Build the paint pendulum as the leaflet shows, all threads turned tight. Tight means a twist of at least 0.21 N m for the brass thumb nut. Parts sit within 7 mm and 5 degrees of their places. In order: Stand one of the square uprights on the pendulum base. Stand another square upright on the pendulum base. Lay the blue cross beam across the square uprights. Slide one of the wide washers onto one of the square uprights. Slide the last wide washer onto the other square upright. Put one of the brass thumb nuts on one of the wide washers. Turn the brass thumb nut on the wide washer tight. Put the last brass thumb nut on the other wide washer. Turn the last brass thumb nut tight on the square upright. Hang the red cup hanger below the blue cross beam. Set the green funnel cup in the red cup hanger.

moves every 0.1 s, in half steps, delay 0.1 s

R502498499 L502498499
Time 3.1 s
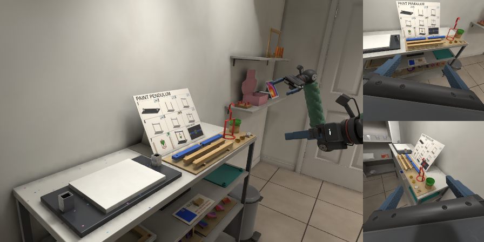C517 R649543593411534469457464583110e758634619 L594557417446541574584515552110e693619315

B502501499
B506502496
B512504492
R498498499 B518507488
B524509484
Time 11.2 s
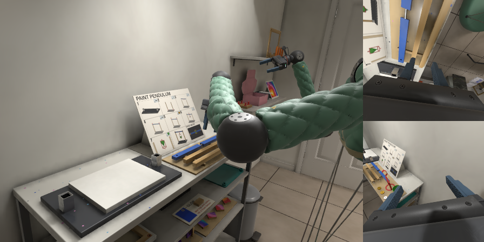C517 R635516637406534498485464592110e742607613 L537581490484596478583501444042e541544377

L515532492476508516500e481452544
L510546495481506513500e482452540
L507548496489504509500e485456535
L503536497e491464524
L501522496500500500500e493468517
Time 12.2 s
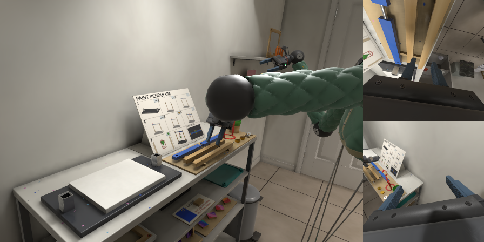C517 R635516637406534498485464592110e742607613 L540595489469587461579500438039e535525388

hold
hold
hold
R502494494 L503496497
R502492492
L501496496
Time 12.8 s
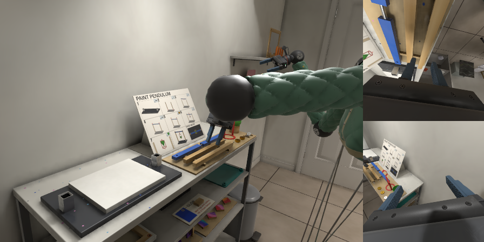C517 R635516637406534498485464592110e742607613 L541595489469587461579500438039e535525388

hold
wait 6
L501500496
L500506494e498496506
L500516492e497486510
L497534489e495472515
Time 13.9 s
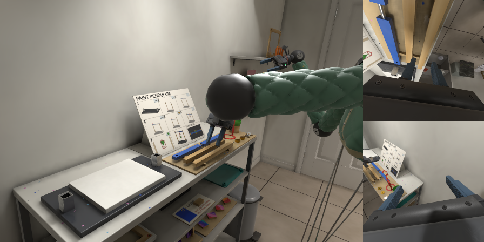C517 R635515637406534498485464592110e742606613 L540596488469587461579500438039e535524388

L494550486e495468517
L492550485e498492514
L493542488500500500500e500512508
L495532488e501518504
L497522491e501516504
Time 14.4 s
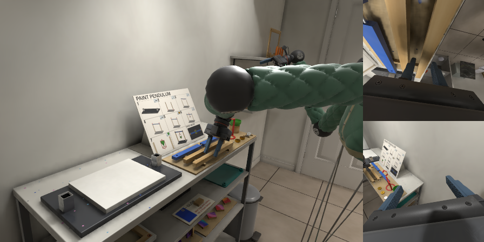C517 R635515637406534498485464592110e742606613 L539609485469586460578500438039e534521389

L498510493e500508506
L501504496
L501500498
hold
L501498498500500500470
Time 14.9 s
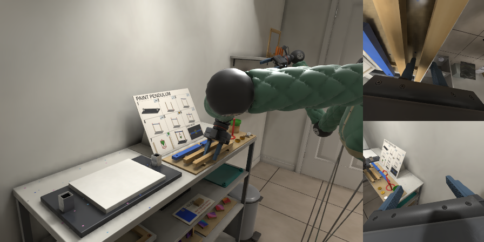C517 R635515637406534498485464592110e742606613 L538611484469587461578500438039e534521389

hold
hold
hold
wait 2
L501482498
L501464498
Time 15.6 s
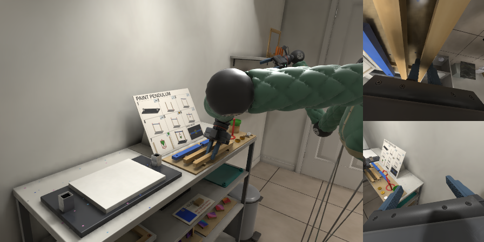C517 R635515637406534498485464592110e742606613 L538611484469587460579500438019e534521389

L497432495502498501500
L493408489505494497500
L478406477511488493500
L461426463516480488500
L449450456520476487500
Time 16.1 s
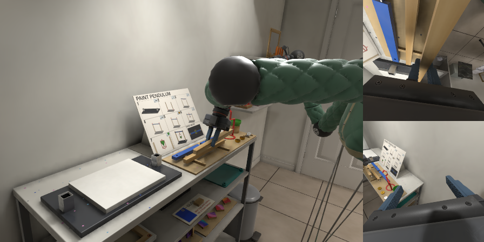C517 R635515637406534498485464592110e742606613 L536594482473589463581500442019e535513381

L443472454522474488500
L443482454522474488500
L442482456524474488500e524500432
Re492502500 L442482456526474491500
L442482456525474493500
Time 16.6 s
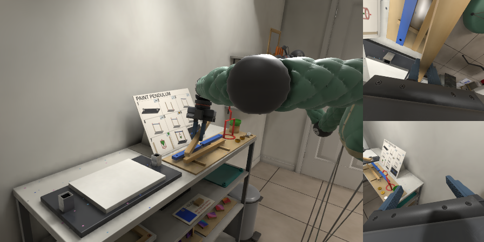C517 R635515636406534498485464592110e742607613 L521585471491597478593500463019e542512359

L440480455527472493500
L443484454526474495500
L443480454526474497500
L441478453526472497500
L443478454528472498500
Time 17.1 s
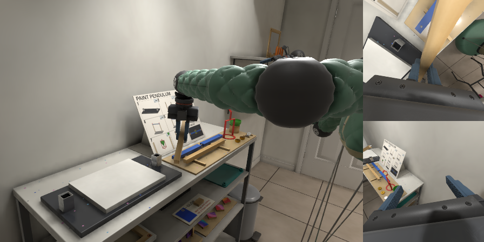C517 R635515636406534498485464592110e742607613 L504581459500600501599501487019e551513341

L447480453527474500500
L446478451527474502500
L446478449528474504500
L449478447528474504500
L449476445525474505500
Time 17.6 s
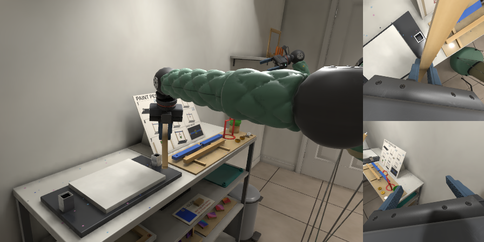C517 R635515636406534498485464592110e741607613 L488576445495596528599500515019e563515324

L450476443525474507500
L450476443527472508500
L452476442526472510500
L455476441524474511500e530496469
L454474436524474511500e532494470
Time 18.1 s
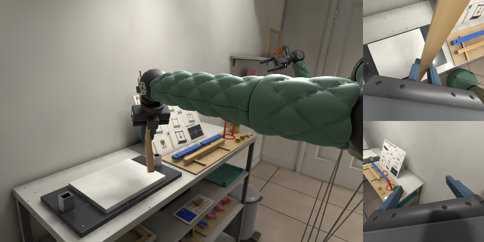C517 R635515636406534498485464592110e741607613 L475571431482587545593500537019e572516314

L456474437523474513500
L456476437523474515500
L457474435523474515500
L455474433522472517500
L456474437520472518500
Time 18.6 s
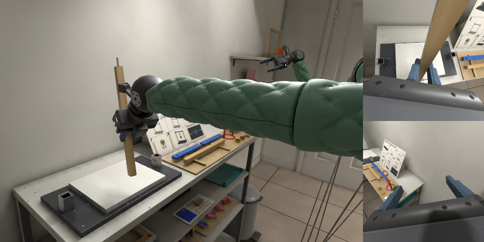C517 R635515636406534498485464592110e741607613 L462565413459572556581500559019e584514304

L457474435520474518500
L456476437518474518500
L459486448516478517500
L463500462512482516500
L473510479505488510500
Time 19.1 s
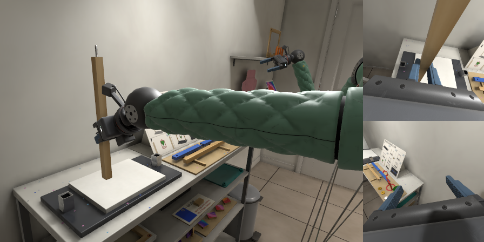C517 R635515636406534498485464592110e741607613 L449560397436554555565500576019e591514299

L486512498
L497508503
L501502502500500500500
hold
hold
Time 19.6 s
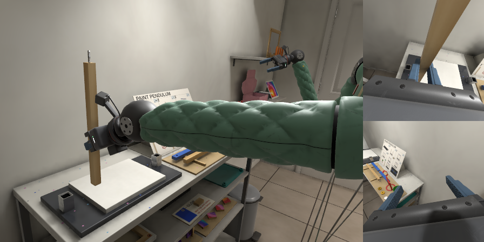C517 R635515636406534498485464592110e741607613 L445563394431550552561500580019e590515300

hold
hold
hold
L503496503
L505494506
hold
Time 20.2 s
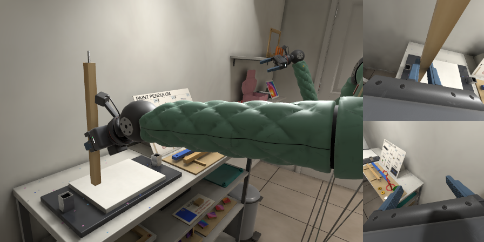C517 R635515636406534498485464592110e741607613 L445563394431550552561500580019e590515300

L505494504
hold
hold
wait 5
L500494500
L490496499
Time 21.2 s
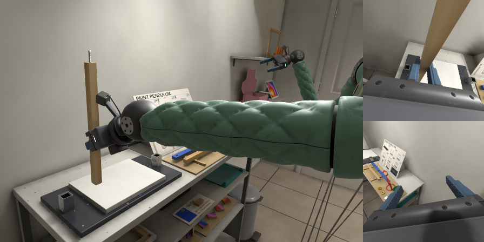C517 R635515636406534498485464592110e741607613 L445563395431550552561500579019e590515300

L475498499
L449502495
L424504490e440512547
L419514493498500499500
L431520494
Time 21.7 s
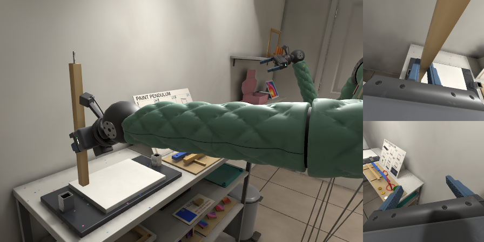C517 R635515636406534498485464592110e741607613 L434565393432550553561500579019e582517306

L462522495500498500500
L488518497
L502508499
L506500500
hold
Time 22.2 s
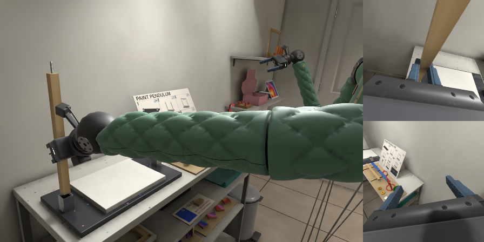C517 R635515636406534498485464592110e742607613 L424570392431551552560500580019e576520312

hold
L501496502
hold
hold
L504498501
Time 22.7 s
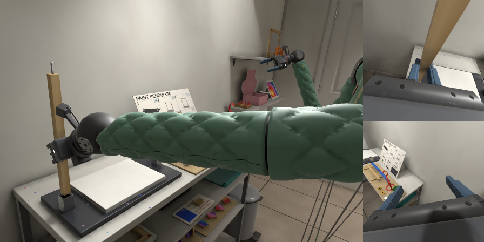C517 R635515636406534498485464592110e741607613 L424571392431551552560500580019e575520312

L504504501
L504508501
L504508501
L504506501
L502506501
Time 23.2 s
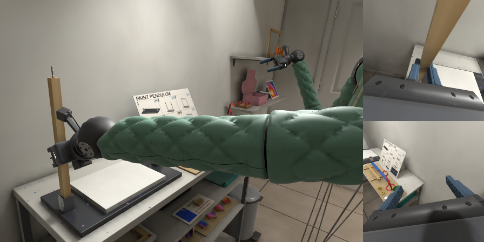C517 R635515636406534498485464592110e741607613 L424573392431551552560500580019e575521312

L504506501
L504506501
L504504501
L502506501
L502506501
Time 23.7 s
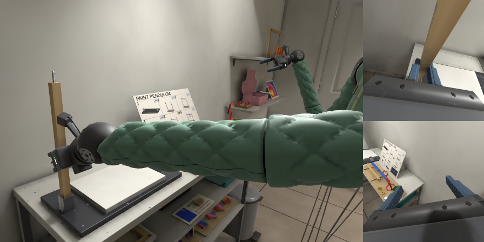C517 R635515636406534498485464592110e741607613 L424576392431551552560500580019e575522312

L504506501
L504506501
L504506501
L504506501
L504506501
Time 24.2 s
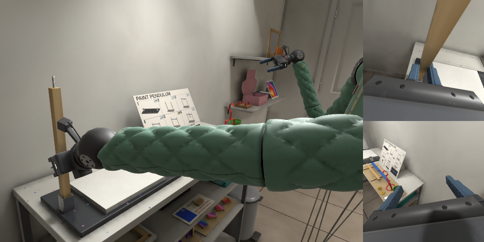C517 R635515636406534498485464592110e741607613 L424579392431551552560500580019e575523313

L504506501
L504506501
L504506501
L504506501
L504506501
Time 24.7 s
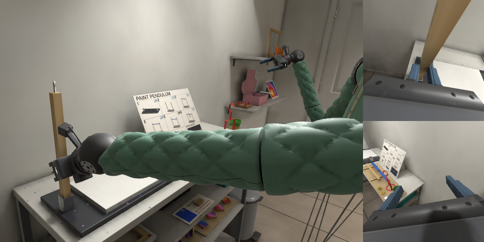C517 R635515636406534498485464592110e741607613 L424582392431551552561500580019e574524313

L502506501
hold
hold
hold
L502496501
hold
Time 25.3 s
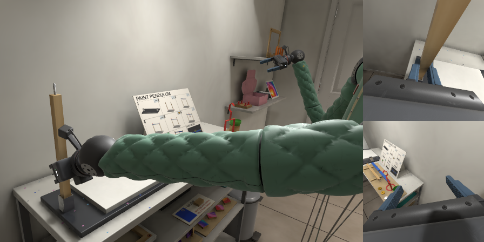C517 R635515636406534498485464592110e741607613 L424583392431550552560500580019e574525314

hold
hold
L504496501499500502529
hold
hold
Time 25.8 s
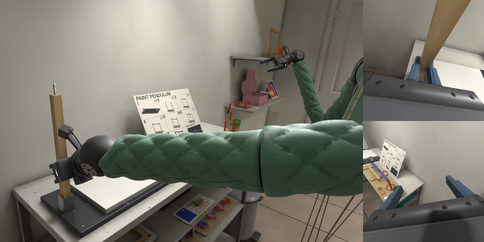C517 R635515636406534498485464592110e741607613 L424583392431550552560500580032e574525313

L502496501500500500500
hold
hold
L509494498
L517492492
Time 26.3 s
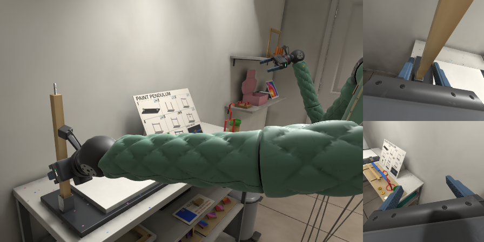C517 R635515636406534498485464592110e741607613 L424584392431550552561500580048e574525313

L535484481499502498500
L562472468497504497500
L579466473495506494500
L584474512489516488500
L576484554485524481497
